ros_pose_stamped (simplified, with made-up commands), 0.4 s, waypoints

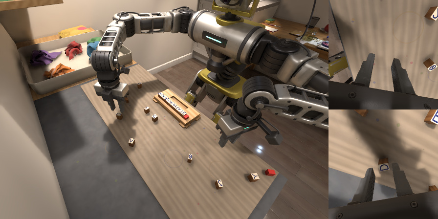R 523 -94 68, 1 0 -100, -59 81 0, 31. L 311 280 88, 0 -1 -100, 95 -31 0, 31. Base. Camera 640 348 513, -43 -53 -73, -78 62 2
right_pose: {position: {x: 0.5231, y: -0.0945, z: 0.0684}, orientation: {x: -0.308, y: 0.951, z: -0.001, w: 0.002}}
right_gripper: {position: 0.0312}
left_pose: {position: {x: 0.3106, y: 0.2796, z: 0.0876}, orientation: {x: 0.808, y: 0.589, z: -0.003, w: 0.002}}
left_gripper: {position: 0.0309}
base: {forward: 0.0000, left: 0.0000, turn_left: 0.000}

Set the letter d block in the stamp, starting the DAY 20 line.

right_pose: {position: {x: 0.5231, y: -0.0946, z: 0.0687}, orientation: {x: -0.308, y: 0.951, z: -0.002, w: 0.002}}
right_gripper: {position: 0.0302}
left_pose: {position: {x: 0.3092, y: 0.4014, z: 0.0729}, orientation: {x: 0.869, y: 0.495, z: -0.002, w: -0.001}}
left_gripper: {position: 0.0319}
base: {forward: -0.0001, left: 0.0000, turn_left: 0.000}
